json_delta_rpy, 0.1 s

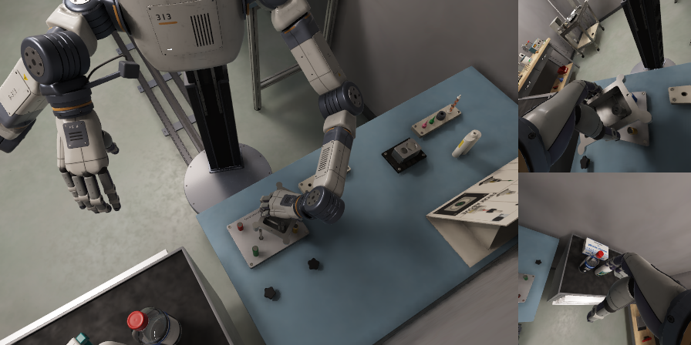R 544 -154 551, 0 0 -100, 100 0 0, 96, tips 15 -12 123, 21 106 124, 4 106 125, -13 107 122, -28 104 102. L 504 182 147, -1 1 -100, 61 79 0, 88, tips 16 -1 126, 21 -104 124, 4 -103 124, -12 -105 122, -28 -95 107. Base. Camera 907 81 1156, -47 4 -88, 15 99 -4

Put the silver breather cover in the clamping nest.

{"left": {"position": {"x": 0.0, "y": -5.3, "z": 0.0}, "rotation": {"roll": 0.1, "pitch": 0.0, "yaw": -3.4}, "grip": 0.76}}
